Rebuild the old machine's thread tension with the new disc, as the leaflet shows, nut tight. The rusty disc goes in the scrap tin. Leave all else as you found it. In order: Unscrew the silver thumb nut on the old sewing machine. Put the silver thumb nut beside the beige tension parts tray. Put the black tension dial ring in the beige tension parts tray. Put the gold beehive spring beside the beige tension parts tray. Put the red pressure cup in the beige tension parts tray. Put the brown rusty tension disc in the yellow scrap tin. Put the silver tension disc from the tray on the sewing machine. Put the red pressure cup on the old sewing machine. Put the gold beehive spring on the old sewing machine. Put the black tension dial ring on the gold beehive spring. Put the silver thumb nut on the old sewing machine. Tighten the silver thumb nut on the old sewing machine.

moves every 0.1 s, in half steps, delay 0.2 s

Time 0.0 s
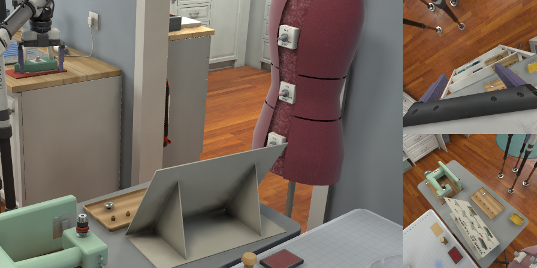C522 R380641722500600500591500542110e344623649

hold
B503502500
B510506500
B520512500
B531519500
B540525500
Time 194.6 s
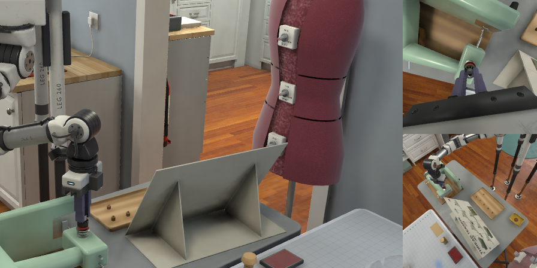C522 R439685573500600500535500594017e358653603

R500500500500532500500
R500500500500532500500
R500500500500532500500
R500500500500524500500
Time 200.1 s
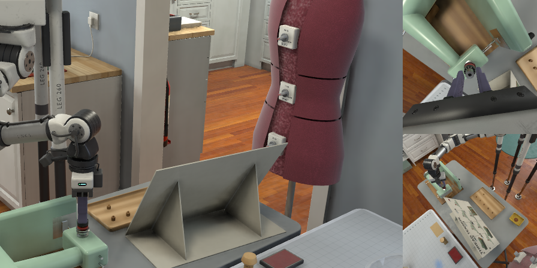C522 R439685573500600500484500599028e356648602

R500500500500500500497
hold
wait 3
R500500500500500500497
hold
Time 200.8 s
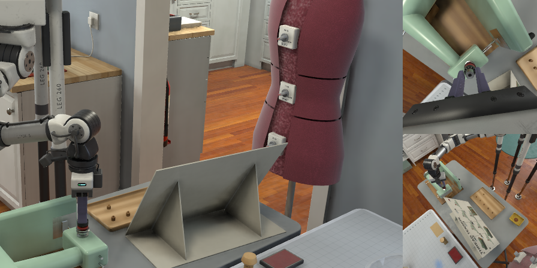C522 R439685573500600500484500599025e356648602

R500500500500500500497
hold
R500500500500500500497
hold
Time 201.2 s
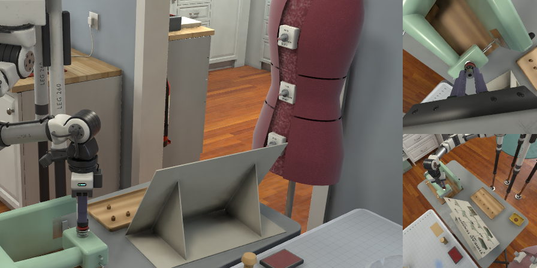C522 R439685573500600500484500599017e356648602

R500500500500500500497
hold
hold
R500500500500500500497
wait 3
R500500500500518500500
R500500500500550500500
R500500500500574500500
R500500500500582500500
R500500500500582500500
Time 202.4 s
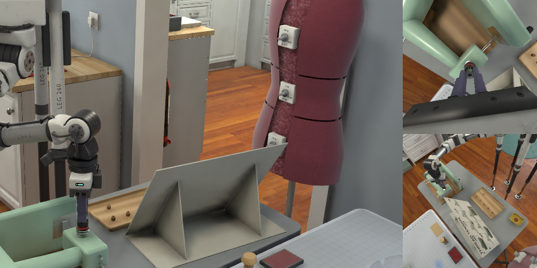C522 R439685573500600500507500600017e357650603

R500500500500582500500
R500500500500582500500
R500500500500584500500
R500500500500584500500
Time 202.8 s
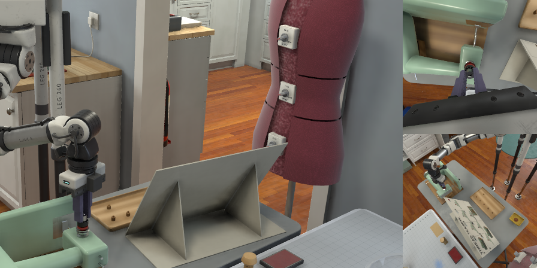C522 R439685573500600500561500579017e359655604

R500500500500582500500
R500500500500582500500
R500500500500584500500
R500500500500584500500
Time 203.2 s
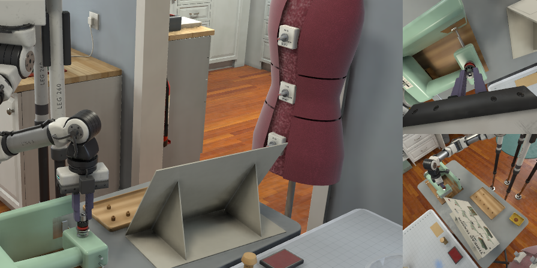C522 R439686573500600500595500531017e362660606

R500500500500582500500
R500500500500582500500
R500500500500582500500
R500500500500582500500
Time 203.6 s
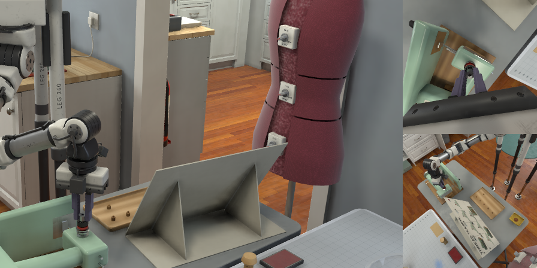C522 R439686573500600500596500471017e364662607

R500500500500584500500
R499500498500584500500
R500500500500582500500
R500500500498582501500
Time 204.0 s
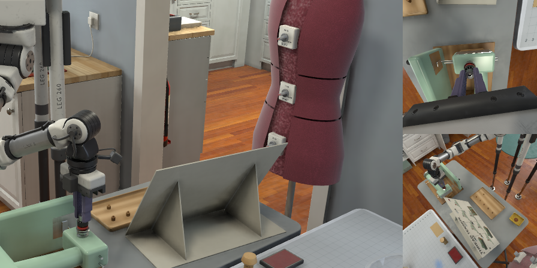C522 R439686573500600500563500422017e364663607

R500500500500566500500
R500500500500534500500
hold
hold
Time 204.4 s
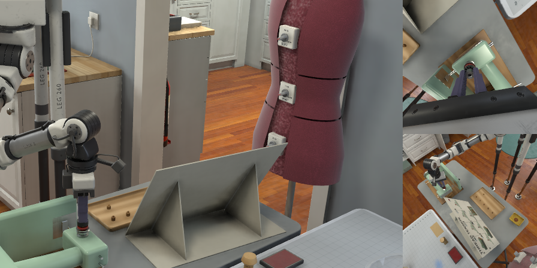C522 R439686573500600500517500401017e363663607

R500500500500500500511
hold
hold
hold
hold
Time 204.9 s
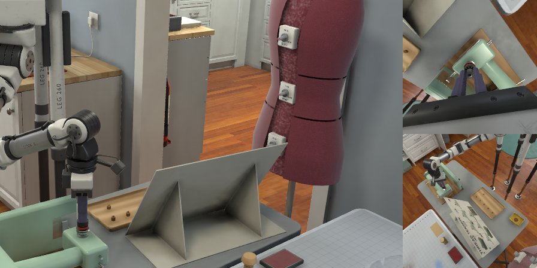C522 R439686573500600500516500401027e363663607

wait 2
R500500500500474500500
R500500500500426500500
R500500500500390500500
R500500500500376500500
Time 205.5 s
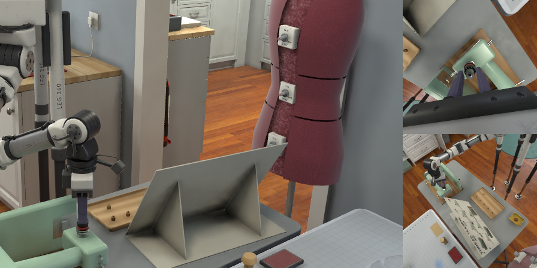C522 R439686573500600500529500404028e363662607

R498500499500374500500
R499500498500376500500
R500498500500376500500
R500500500500376500500
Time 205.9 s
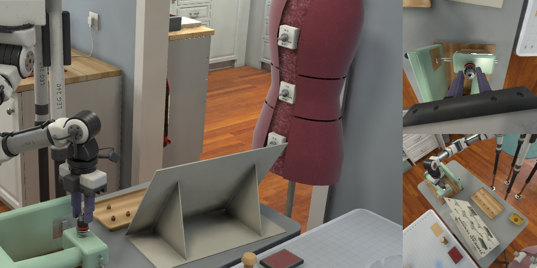C522 R439686573500600500592500461028e360657605

R500500500500376500500
R500500500500376500500
R500500500500374500500
R500500500500374500500
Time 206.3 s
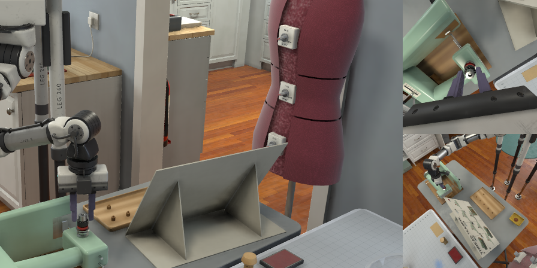C522 R439686573500600500588500547028e358653603

R500498500500376500500
R500500500501376502500
R499500498500402500500
R500500500500450500500
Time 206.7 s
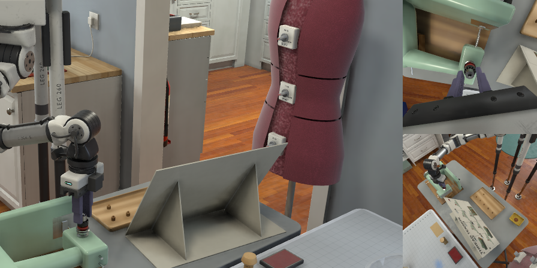C522 R439686573500600500518500598028e357649602

R498498501500486500500
R500500500
R500500500
hold
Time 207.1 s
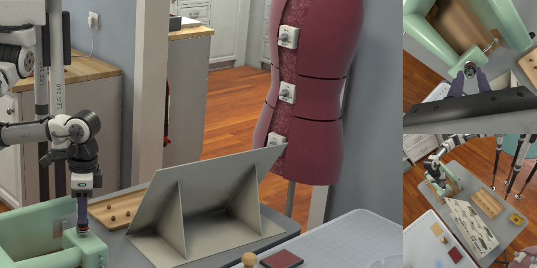C522 R439686573500600500484500599028e356648602

hold
hold
R500500500500500500497
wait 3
R500500500500500500497
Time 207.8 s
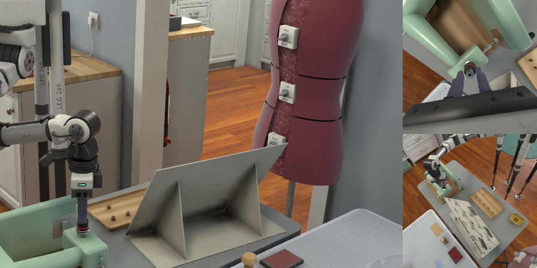C522 R439686573500600500484500599025e356648602

hold
R500500500500500500497
hold
R500500500500500500497
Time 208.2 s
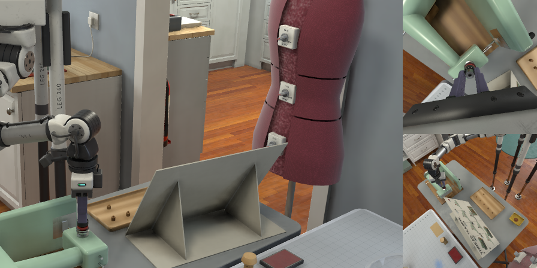C522 R439686573500600500484500599019e356648602

hold
R500500500500500500497
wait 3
R500500500500500500497
hold
hold
R500500500500518500500
R500500500500550500500
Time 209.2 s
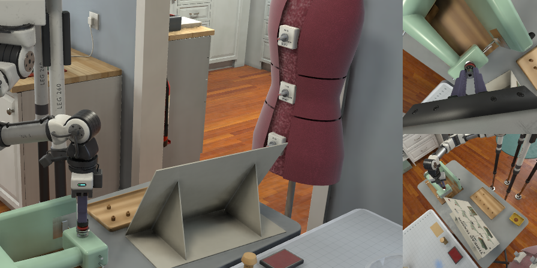C522 R439686573500600500484500599017e356648602

R500500500500574500500
R500500500500582500500
R500500500500582500500
R500500500500582500500
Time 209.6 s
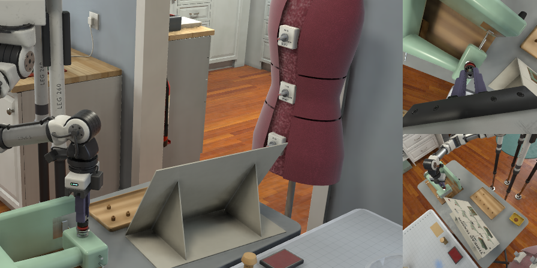C522 R439686573500600500529500596017e358651603

R500500500500582500500
R500500500500584500500
R500500500500584500500
R500500500500582500500
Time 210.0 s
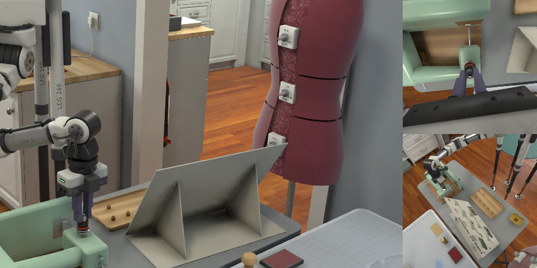C522 R439686573500600500578500563017e360656604

R500500500500582500500
R500500500500584500500
R500500500500584500500
R500500500500582500500
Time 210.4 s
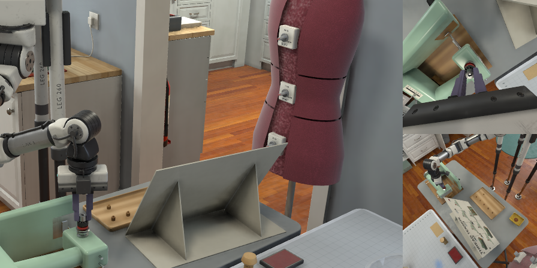C522 R439686573500600500600500508017e363661606

R500500500500582500500
R500500500500582500500
R500500500500582500500
R500500500500584500500
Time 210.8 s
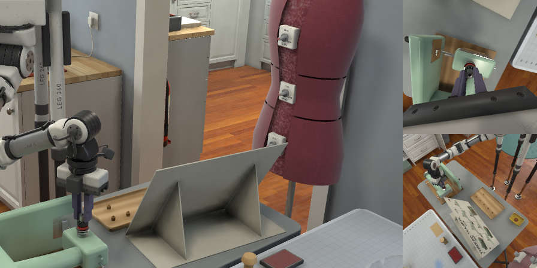C522 R439686573500600501587500451017e364663607

R500500500500584500500
R500500500500582500500
R500500500500582500500
R500500500500566500500
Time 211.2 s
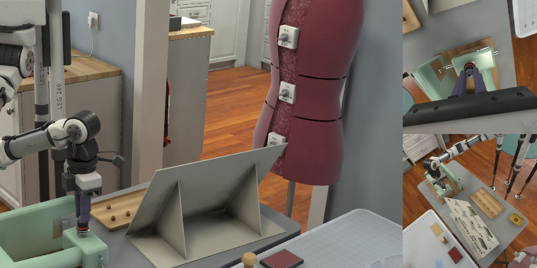C522 R439686573500600500544500410017e364663607

R500500500500534500500
hold
hold
R500500500500500500511
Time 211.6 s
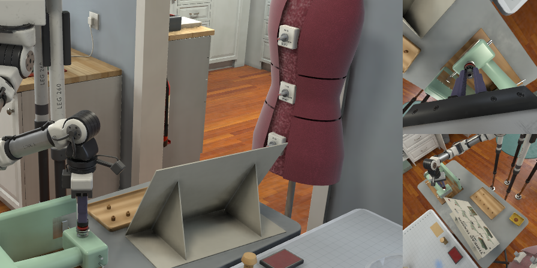C522 R439686573500600500515500401017e364663607

hold
hold
hold
hold
hold
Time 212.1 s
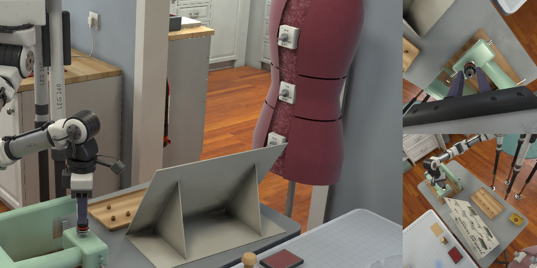C522 R439686573500600500515500401028e364663607

R500500500500474500500
R500500500500426500500
R500500500500390500500
R500500500500376500500
R498500499500374500500
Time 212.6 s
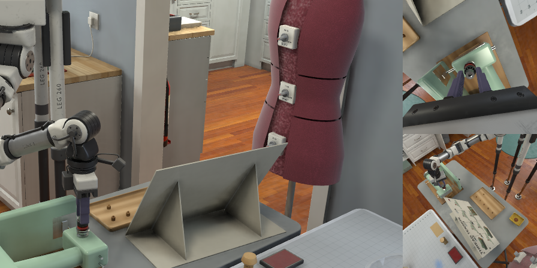C522 R439686573500600500557500418028e362661606

R498500499500376500500
R500498500500376500500
R502500499500376500500
R500500500500376500500
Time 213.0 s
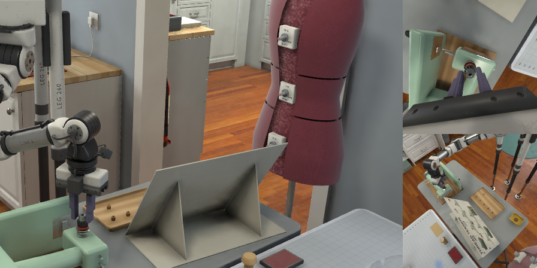C522 R439686573500600500600500493028e360656604

R498500501500374500500
R500498500500374500500
R500500500500376500500
R500500500500376500500
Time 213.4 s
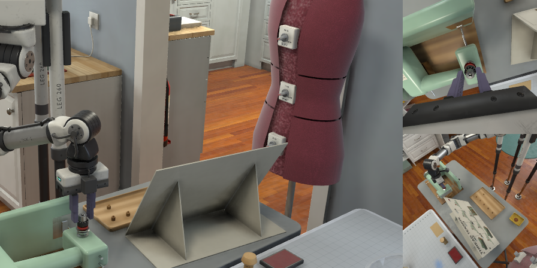C522 R439686573500600500567500574028e358652603

R500500500501376502500
R501498498500402500500
R500500500500450500500
R500500500500486500500
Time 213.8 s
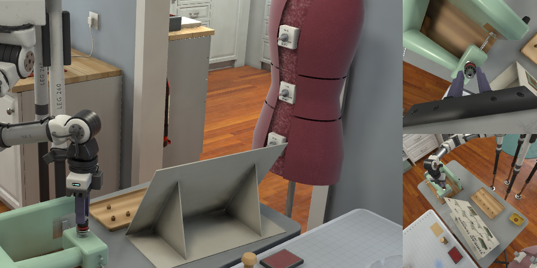C522 R439686573500600500491500600028e357648602

R500500500
R500500500
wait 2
R500500500500500500497
hold
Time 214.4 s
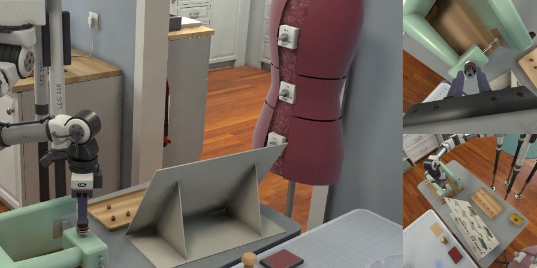C522 R439686573500600500485500599028e356648602

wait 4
R500500500500500500497
hold
R500500500500500500497
hold
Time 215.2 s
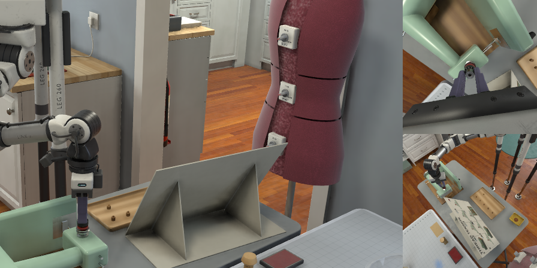C522 R439686573500600500485500599022e356648602

R500500500500500500497
hold
R500500500500500500497
hold
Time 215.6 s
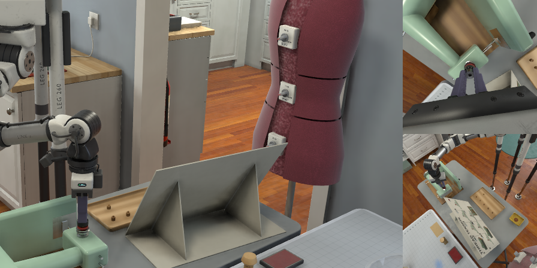C522 R439686573500600500485500599017e356648602

hold
R500500500500500500497
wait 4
R500500500500518500500
R500500500500550500500
R500500500500574500500
R500500500500582500500
R500500500500582500500
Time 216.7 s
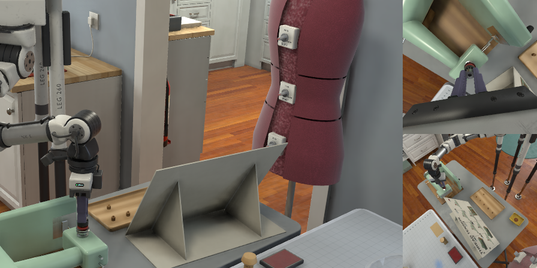C522 R439686573499600500508500600017e357650603

R500500500500582500500
R500500500500582500500
R500500500500584500500
R500500500500584500500
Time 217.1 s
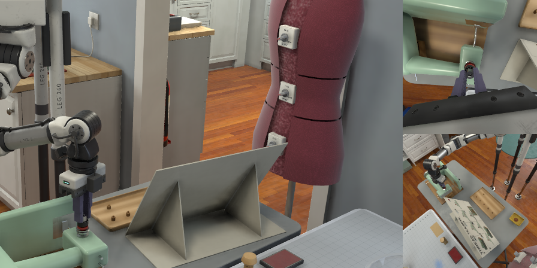C522 R439686573499600500562500578017e359655604

R500500500500582500500
R500500500500582500500
R500500500500584500500
R500500500500584500500
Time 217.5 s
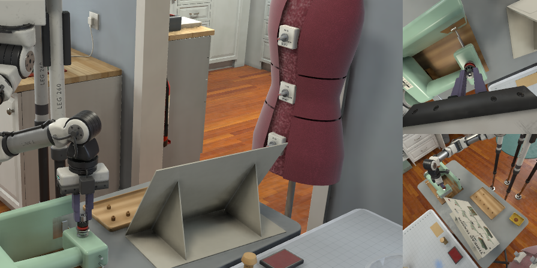C522 R439686573499600500595500530017e362660606

R500500500500582500500
R500500500500582500500
R500500500500582500500
R500500500500582500500
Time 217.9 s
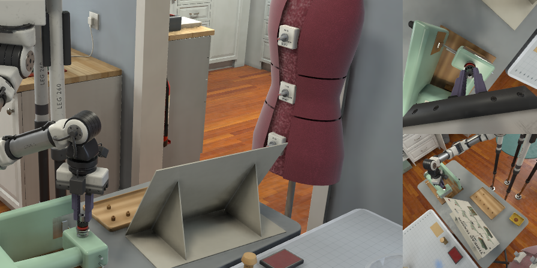C522 R439686573500600501596500471017e364663607

R500500500500584500500
R500500500500584500500
R500500500500582500500
R500500500500582500500
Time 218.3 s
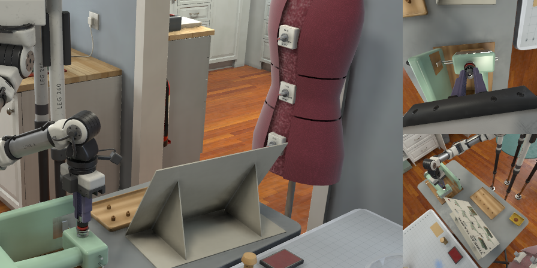C522 R439686573500600501562500422017e364663607

R500500500500566500500
R500500500500534500500
hold
hold
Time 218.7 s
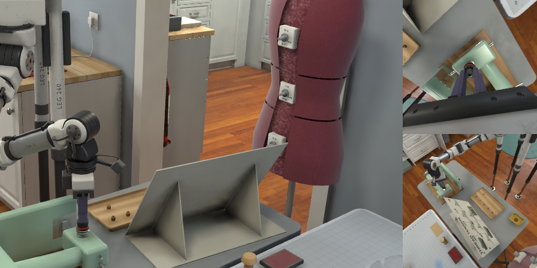C522 R439686573501600500516500401017e363663607

R500500500500500500511
hold
hold
hold
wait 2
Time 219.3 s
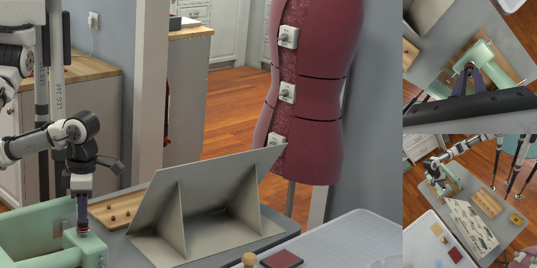C522 R439686573501600500515500401027e363663607

hold
R500500500500474500500
R500500500500426500500
R500500500500390500500
R500500500500376500500
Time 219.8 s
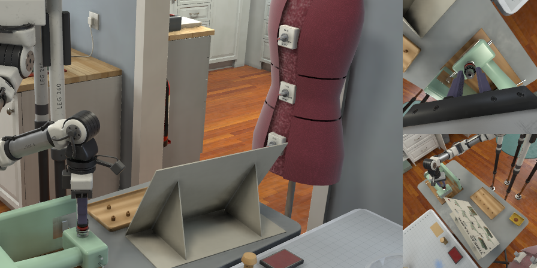C522 R439686573501600501528500404028e363662607

R498500501500374500500
R500500500500376500500
R499498498500376500500
R499500498500376500500
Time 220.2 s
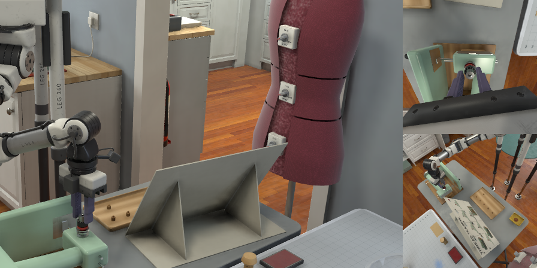C522 R439686573500600500592500460028e360657605

R500500500500376500500
R500500500500374500500
R500500500500374500500
R500500500501376502500
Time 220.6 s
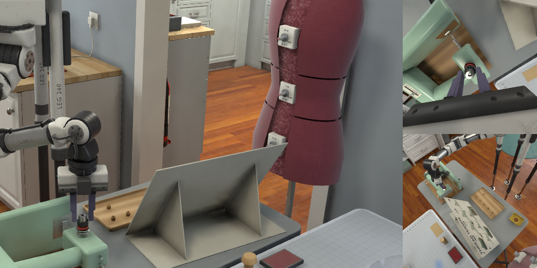C522 R439686573499600500589501547028e358653603

R500500500500376500500
R500500500500376500500
R499498498500402500500
R500498500500450500500
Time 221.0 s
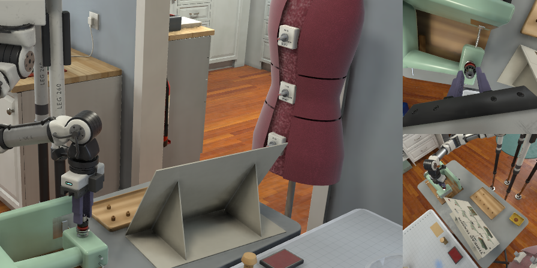C522 R439686573499600500519500598028e357649602

R500500500500486500500
hold
hold
hold
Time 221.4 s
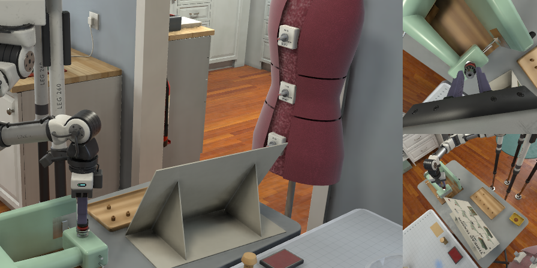C522 R439686573499600499485501599028e356648602

R500500500500500500497
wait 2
R500500500500500500497
hold
R500500500500500500497
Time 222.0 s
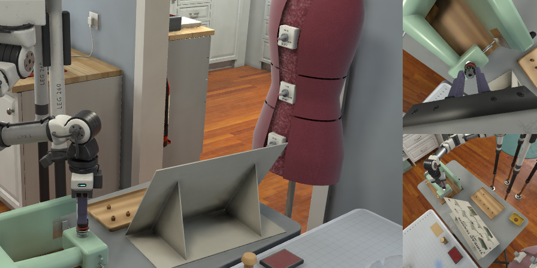C522 R439686573499600499485501599022e356648602

hold
R500500500500500500497
hold
R500500500500500500497
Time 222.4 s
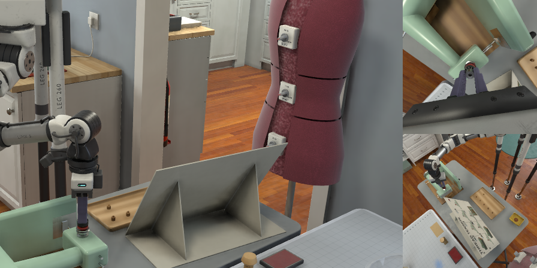C522 R439686573499600499485501599017e356648602

hold
hold
R500500500500500500497
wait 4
R500500500500518500500
R500500500500550500500
R500500500500574500500
R500500500500582500500
